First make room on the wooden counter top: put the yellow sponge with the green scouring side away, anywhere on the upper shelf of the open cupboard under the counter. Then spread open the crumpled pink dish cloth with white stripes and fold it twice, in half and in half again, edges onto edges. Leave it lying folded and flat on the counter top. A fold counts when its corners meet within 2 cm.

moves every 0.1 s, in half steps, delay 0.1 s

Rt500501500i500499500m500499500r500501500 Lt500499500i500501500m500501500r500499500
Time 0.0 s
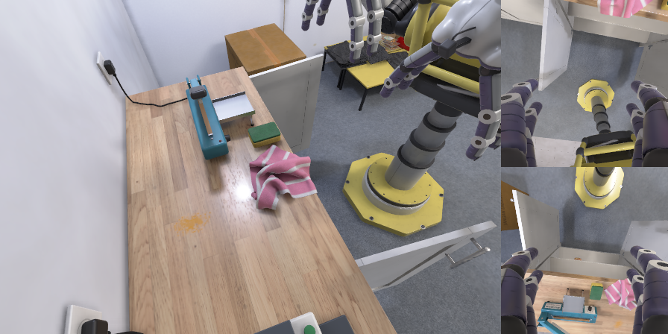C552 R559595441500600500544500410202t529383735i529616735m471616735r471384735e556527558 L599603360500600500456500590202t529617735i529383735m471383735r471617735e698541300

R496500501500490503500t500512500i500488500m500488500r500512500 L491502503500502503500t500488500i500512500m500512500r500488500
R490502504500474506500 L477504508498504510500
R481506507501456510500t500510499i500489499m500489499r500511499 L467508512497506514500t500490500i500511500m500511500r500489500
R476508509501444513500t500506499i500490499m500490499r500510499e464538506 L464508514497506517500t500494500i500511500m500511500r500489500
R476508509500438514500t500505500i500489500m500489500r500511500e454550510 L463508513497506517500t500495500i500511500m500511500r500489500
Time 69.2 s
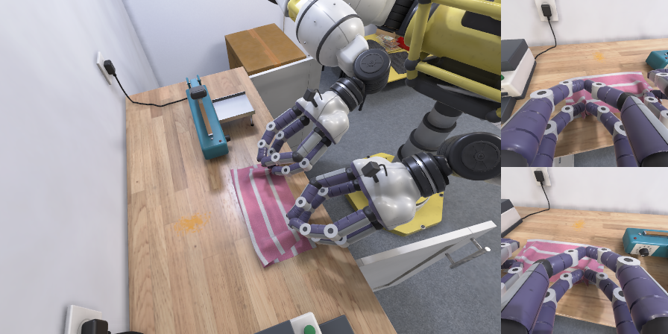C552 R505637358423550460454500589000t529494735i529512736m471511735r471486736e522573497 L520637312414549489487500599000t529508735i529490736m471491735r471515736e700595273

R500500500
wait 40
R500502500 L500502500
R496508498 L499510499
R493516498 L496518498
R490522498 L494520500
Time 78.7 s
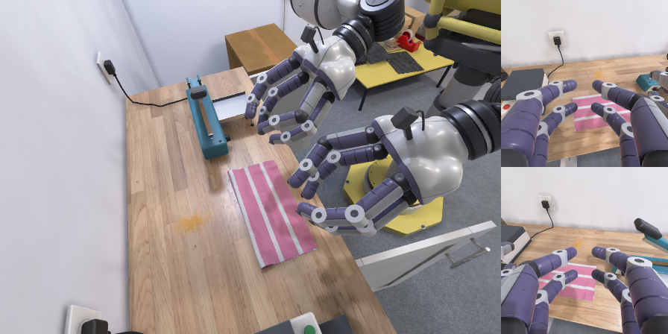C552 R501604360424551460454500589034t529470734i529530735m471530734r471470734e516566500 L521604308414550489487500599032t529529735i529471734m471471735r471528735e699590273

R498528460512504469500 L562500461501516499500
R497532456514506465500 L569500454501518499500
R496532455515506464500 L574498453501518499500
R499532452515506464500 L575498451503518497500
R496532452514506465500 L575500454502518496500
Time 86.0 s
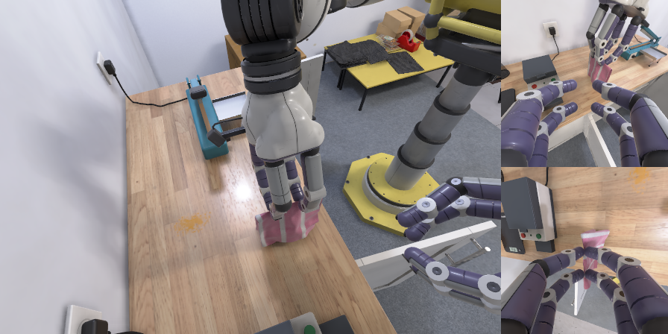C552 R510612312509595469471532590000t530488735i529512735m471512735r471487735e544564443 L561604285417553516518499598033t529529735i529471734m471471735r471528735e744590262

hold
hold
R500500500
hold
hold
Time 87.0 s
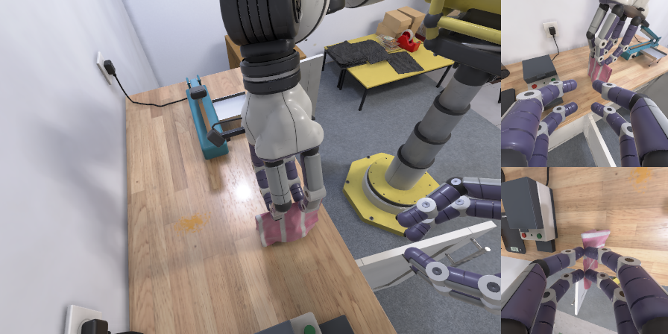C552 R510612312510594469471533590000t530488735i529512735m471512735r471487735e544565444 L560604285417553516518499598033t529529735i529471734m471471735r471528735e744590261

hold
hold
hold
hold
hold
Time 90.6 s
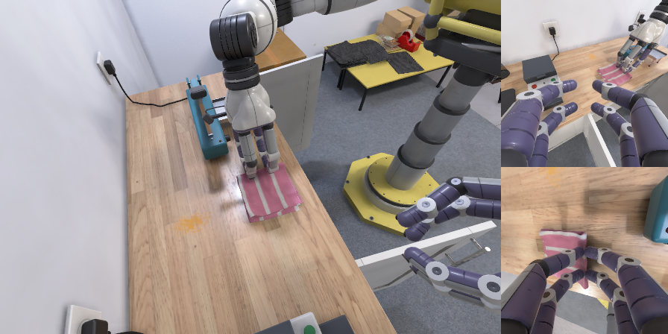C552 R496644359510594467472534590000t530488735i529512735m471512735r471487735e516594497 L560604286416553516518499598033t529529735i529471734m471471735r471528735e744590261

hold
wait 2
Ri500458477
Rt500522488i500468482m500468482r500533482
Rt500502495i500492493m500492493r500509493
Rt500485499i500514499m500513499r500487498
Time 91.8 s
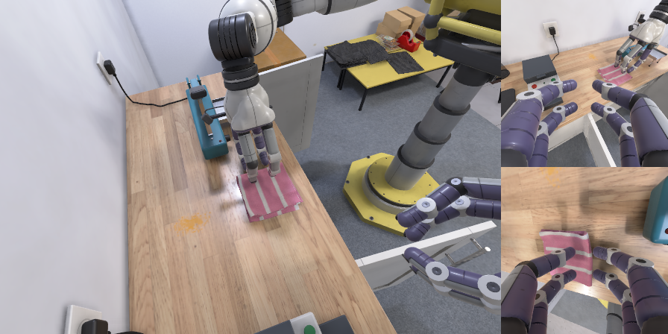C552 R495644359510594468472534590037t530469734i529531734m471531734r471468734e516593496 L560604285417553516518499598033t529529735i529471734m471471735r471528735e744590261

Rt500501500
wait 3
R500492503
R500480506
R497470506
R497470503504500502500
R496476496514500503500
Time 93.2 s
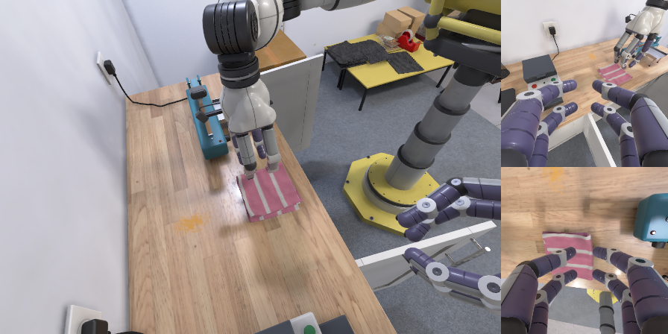C552 R494635356506599486470515594035t530470734i529530734m471531734r471470734e522580478 L561604285417553516519499598033t529529735i529471734m471471735r471528735e744590262

R499496484518500510500
hold
hold
hold
hold
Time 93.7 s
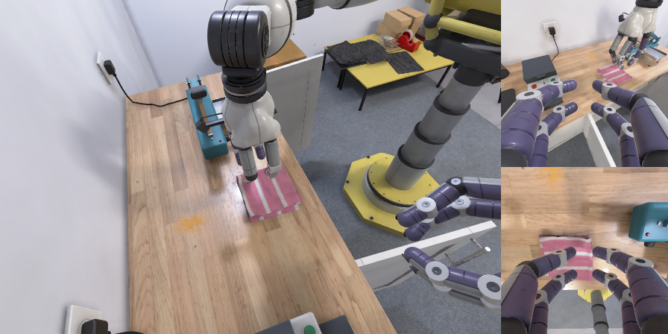C552 R493634354500600500470500595035t530470734i529530734m471531734r471470734e529574464 L560604286417553516519499598033t529529735i529471734m471471735r471528735e744590261

hold
hold
R501500499
hold
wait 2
Rt500509500i500491500m500491500r500509500 L484508515499500499500
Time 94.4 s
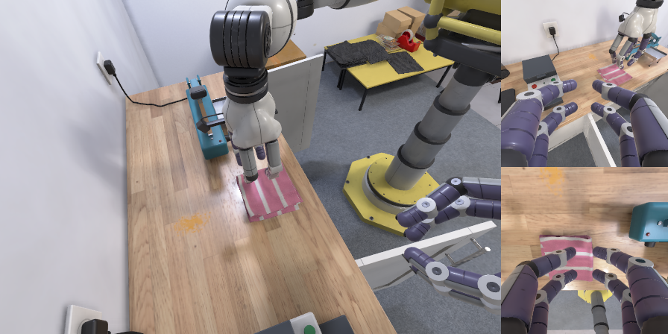C552 R493635354500600500470500595035t530470734i529530734m471531734r471470734e529574464 L560604285417553516518499598033t529529735i529471734m471471735r471528735e744590261

Rt500511500i500489500m500489500r500511500 L469518532499498499500
R500500500t500512500i500488500m500489500r500511500 L453526547
Rt500502499i500496499m500496499r500504499 L450528549499496499500
R496506498t500511496i500484494m500484494r500516494 L449532554500496497500
R487516498t500502499i500496499m500496499r500503499 L447530555500496497500e439500511
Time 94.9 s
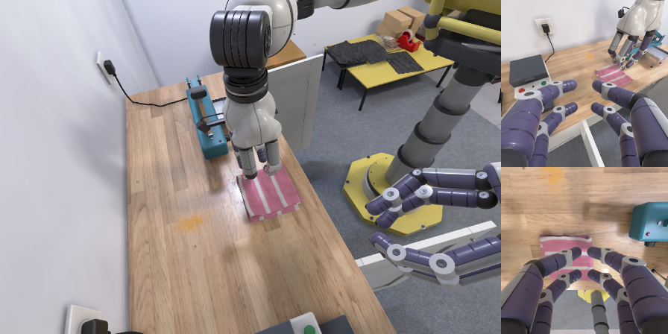C552 R493634354500600500470500595011t530481734i529518734m471519734r471482734e529574464 L551609295417554515517499599033t529529735i529471734m471471735r471528735e735591263

R484520498t500511496i500485494m500485494r500515494 L446532554
R487520498t500498502i500504503m500503503r500496503 L446530554499498499500
R492518497t500503499i500495498m500495498r500505498 L449530554499496499500
R493518498t500497502i500505503m500504503r500496503 L449530554497496497500
R497518500t500503499i500494498m500494498r500506498 L447532555
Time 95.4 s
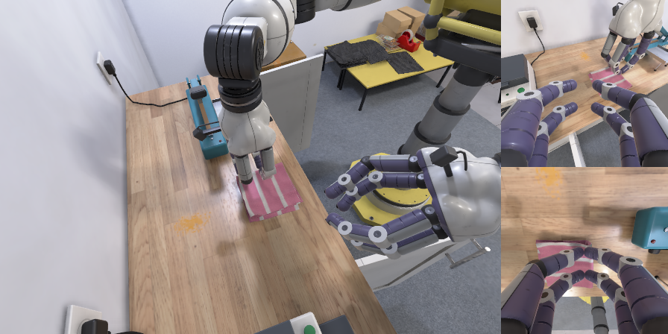C552 R490640353500600500470500595000t530487732i529510732m471511732r471488732e530576462 L537617309418556512515499599033t529529735i529471734m471471735r471528735e718593266

R499520501t500496502i500505502m500505502r500495502 L446530554499498499500
R500520500t500503499i500496498m500496498r500504498 L447530552499496499500
R500518500t500498501i500505502m500504502r500497502 L450528552
Rt500499501 L458526545500496500500e448504524
Ri500504502m500503502r500497502 L468520533e463504519
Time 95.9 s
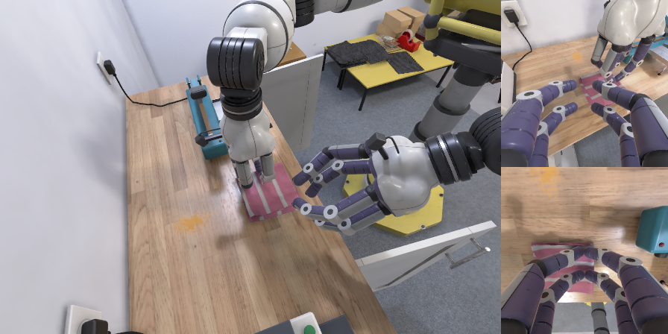C552 R490645353500600500470500595001t530486734i529513733m471513733r471487733e529579463 L523625323419558510513500599033t529529735i529471734m471471735r471528735e701595273

R500500500 L483510516500498500500
L494504505
hold
hold
hold
hold
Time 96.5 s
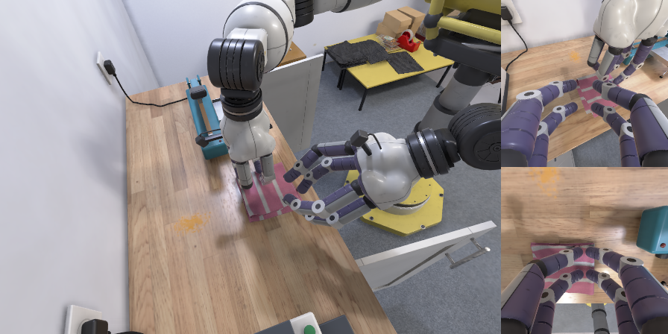C552 R490645353500600500470500595005t530485734i529515734m471515735r471485735e529579464 L519627326420559509511499599033t529529735i529471734m471471735r471528735e696596275

R499500501
hold
hold
hold
L496514493499500499500
L490526487
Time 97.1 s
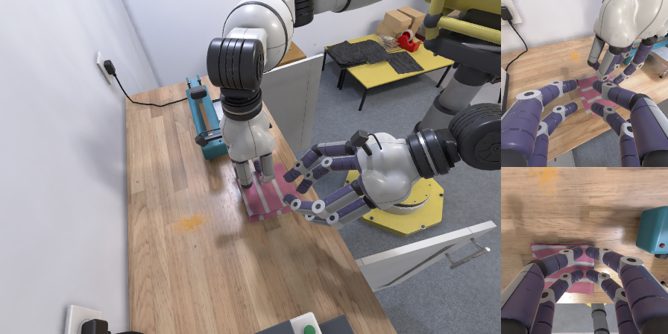C552 R490645353500600499470500595005t530485734i529515734m471515735r471485735e529579464 L519628326420559509511500599033t529529735i529471734m471471735r471528735e696596275

L488534484500500497500
L489532483500500497500
R500498500 L492530486500500497500
L493528490500500497500
L495524494
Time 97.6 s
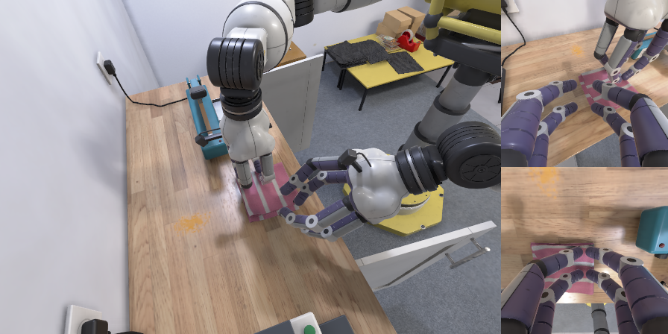C552 R490645353500600500470500595005t530485734i529515734m471515735r471485735e529579464 L517636322421561510512499599033t529529735i529471734m471471735r471528735e694598276

L497520497
L500520500
L500518500
L500512500
L500504500
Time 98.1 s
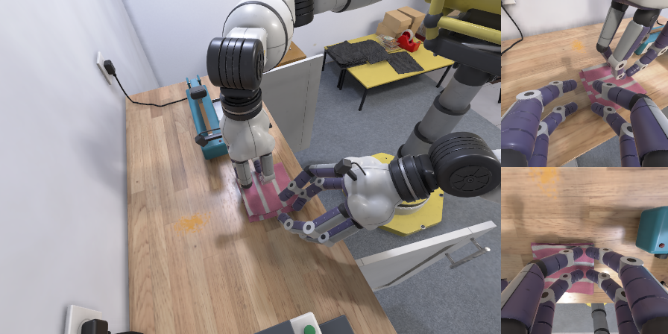C552 R490645353500600500470500595005t530485734i529515734m471515735r471485735e529579464 L516641321422561509512500599033t529529735i529471734m471472735r471528735e694601277

L503502503
L504502504
L505502506
L507502507
L508502509
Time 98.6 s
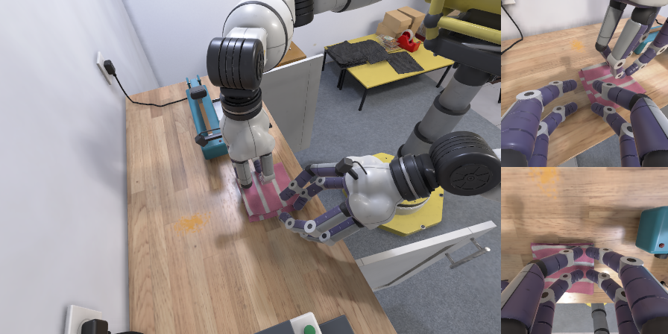C552 R490645353500600499470500595005t530485734i529515734m471515735r471485735e529579464 L517641322421561509512500599033t529529735i529471734m471471735r471528735e694601277

L508502509
L505502509r500501500
L504502507
Lm500500499
hold
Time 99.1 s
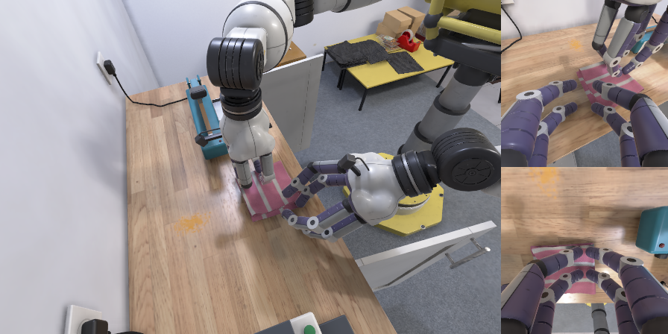C552 R490645353500600499470500595005t530485734i529515734m471515735r471485735e529579464 L519641324421561509511500599033t529529735i529471734m471471735r471529735e695602276

hold
L500492500
L501480499
L503468500m500500501
L506464503499500501500
L508462506500500503500
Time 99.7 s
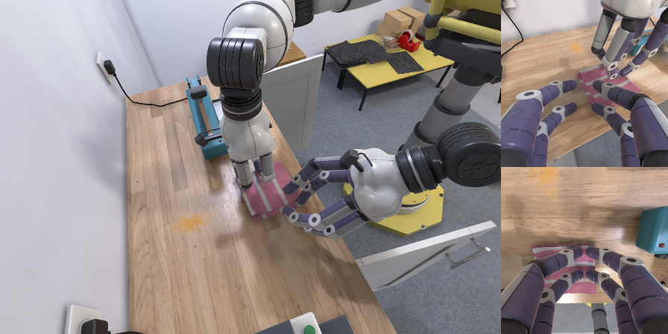C552 R490645353500600500470500595005t530485734i529515734m471515735r471485735e529579464 L519637324421561509511500599033t529529735i529471734m471471734r471529735e695600276

L513462507500500503500
L514464509500500503500
L512468510501500504500
L505482506
hold
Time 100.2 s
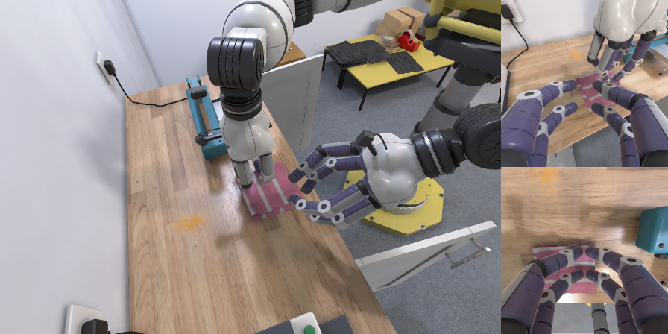C552 R490645353500600499470500595005t530485734i529515734m471515735r471485735e529579464 L522628326419558509511500599033t529529735i529471734m471471735r471529735e698597274

L499500501
hold
hold
hold
R500482500t500493500i500507500m500507500r500492500
R500460500t500485500i500515500m500515500r500485500
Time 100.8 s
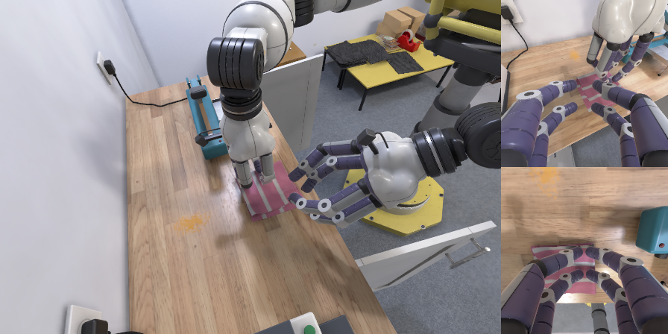C552 R490645353500600500470500595005t530485734i529515734m471515735r471485735e529579464 L522628326419558509511500599033t529529735i529471734m471471735r471529735e698597274

R503442503r500486500
R505438509500500503500 L499500501500502500500
R515440524498498507500 L494510508501508499500
R528444542495498513500 L490518515503514497500
R536446559494496517500 L488522519502516496500
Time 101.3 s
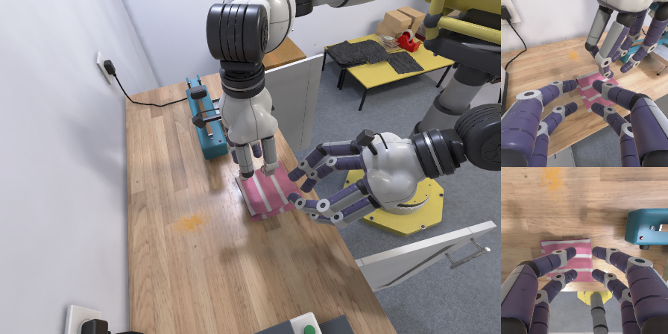C552 R491631355497600499469500595034t530470734i529530734m471530735r471470735e527572467 L522628327420559512514499599033t529529735i529471734m471471735r471529735e698597275

R542450568494496517500 L487520521503516497500
R543454569494496514500 L488520519503516497500
R543454569495496515500e476476586 L487524518504518496500
R543454569495494515500e483458582 L487522518503516497500
R546452569497494514500e488460577 L490522515503512497500
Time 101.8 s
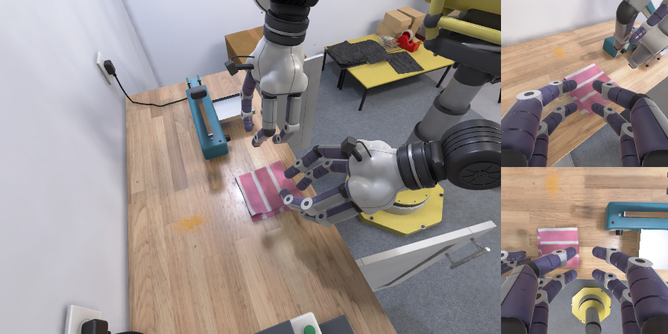C552 R501618372477597490466501594035t530470734i529530734m471530735r471470735e517569493 L519634333425561525529496596033t529529735i529471734m471471735r471529735e694599277

R545456571497496514500e491472569 L494524508501508499500
R539460565497496511500 L497522503
R532468552498498510500 L499524501
R523476536500498506500 L500518500
R511488517 L500514500
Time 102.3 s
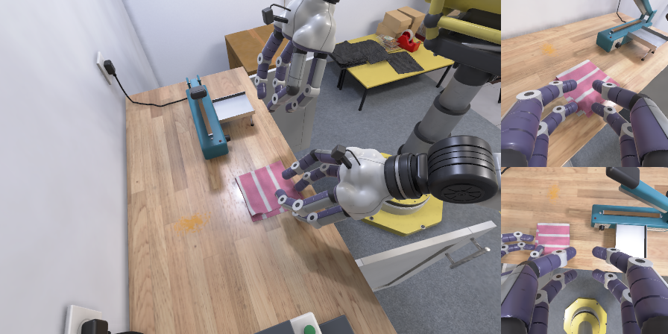C552 R511606389461591482462502592035t530470734i529530734m471530735r471470735e514561513 L517640336427561531535495593033t529529735i529471734m471471735r471529735e691603279

hold
R499502499 L500504500
hold
hold
Lm500499500
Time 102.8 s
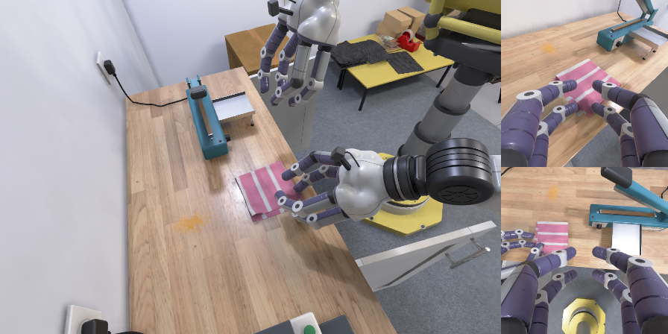C552 R513604391461591483461501592035t530470734i529530734m471530735r471470735e514561514 L517641335427561531535495593033t529529735i529471734m471472735r471529735e692603279

L501504501t500495500i500504500m500505500r500495500
L501504504
L503504506t500495500i500504500r500495500
L503504506t500497500i500504500m500505500r500496500
L504504507i500502499m500503499r500497499
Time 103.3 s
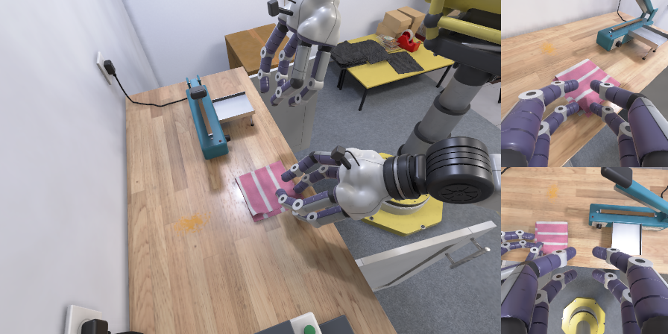C552 R513604391461591483461500592035t530470734i529530734m471530735r471470735e515561514 L517641336427561530535495594023t529523735i529475734m471475735r471524735e692603279

L503504509t500493497i500510497m500511496r500489496
L501504507t500488495i500517494m500518493r500483493
Lt500489496m500516494r500485494
Lt500506503i500494504m500493504r500508504
Li500489505m500490504r500510504
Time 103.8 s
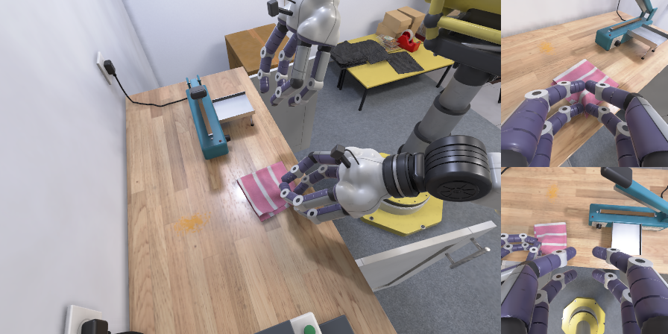C552 R513604391461591483461500592035t530470734i529530734m471530735r471470735e515561514 L518642337427561531535495594000t529512731i529489730m471486731r471514731e692603279

Lm500489504r500511504
Lm500491503
hold
Lr500500501
Lr500497499
L500494500500502500500
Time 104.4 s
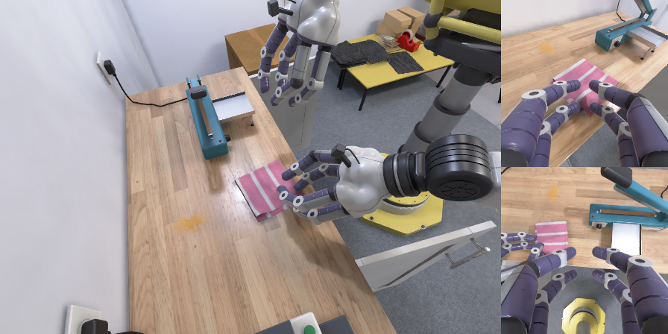C552 R513604391461591483461500592035t530470734i529530734m471530735r471470735e515561514 L518641337427561531535495594017t529522735i529479734m471478735r471525736e692603279

L500484500499506501500
L500480500494514503500m500499500
L500484503491524503500m500503499r500499500
L500492503494520503500m500504499
L499498501
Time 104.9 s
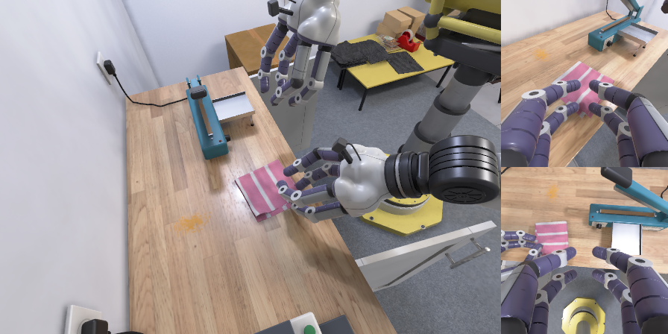C552 R513604391461591483461500592035t530470734i529530734m471530735r471470735e515561514 L518638338430561537546499589017t529522735i529479734m471476736r471522735e691602279

Lm500502499
hold
Lt500503500i500496500m500497499r500503500
L503504500500498500500t500504500r500504500e504492496
L504508502500494500500t500503500m500497500
L501512501
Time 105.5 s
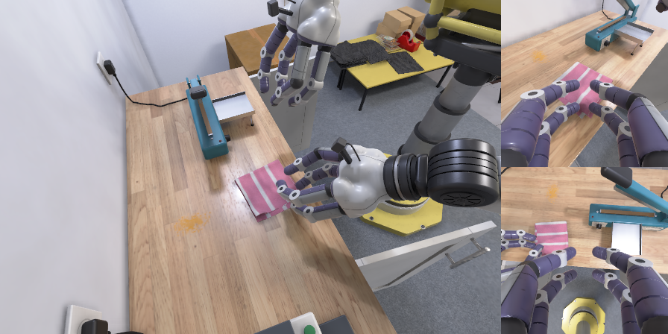C552 R513604391461591483461500592035t530470734i529530734m471530735r471470735e515561514 L518638338431561538547500588023t529524735i529476734m471476734r471524735e690602279

L501516501500496500500
L500516500
L501514501
hold
L500504500
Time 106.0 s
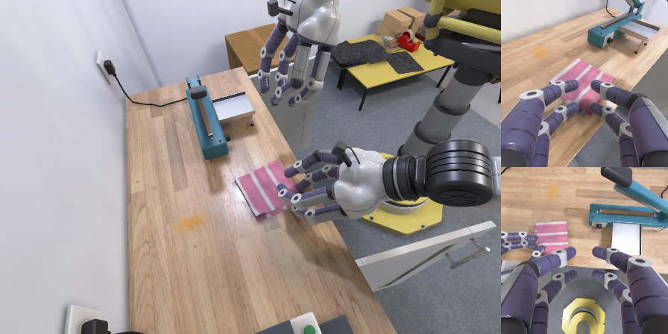C552 R513604391461591483461500592035t530470734i529530734m471530735r471470735e515561514 L518641338429561535544500590025t529525735i529475735m471475734r471525735e691603279

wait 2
Lt500495500i500505500m500504500r500495500
hold
Lt500495500i500505500m500504500r500495500
Lt500498499i500502499r500498499
Lt500494498i500508497m500508497r500491497
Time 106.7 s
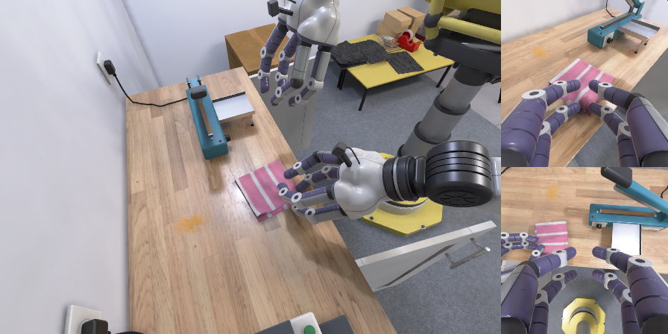C552 R513604391461591483461500592035t530470734i529530734m471530735r471470735e515561514 L518641338429561536545500590015t529520735i529480735m471478734r471522735e691603279

Lt500490496i500514494m500515494r500485494
Lt500489496i500515494m500516494r500484494
Lt500505502i500494503m500496503r500504503
Lt500507503m500494504r500506503
Lm500493504r500507504
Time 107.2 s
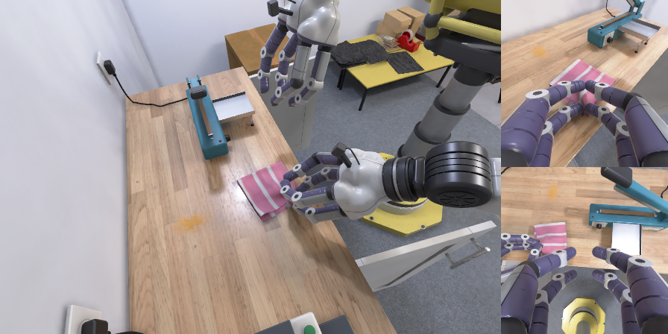C552 R513604391461591483461500592035t530470734i529530734m471530735r471470735e514561514 L518642338429561535545500590000t529513732i529489731m471486732r471514732e691603279

Lr500506502
Lm500495502
Lr500504501
Lr500503501
L499502501m500496501r500502501
L499498501m500496501
L500488500
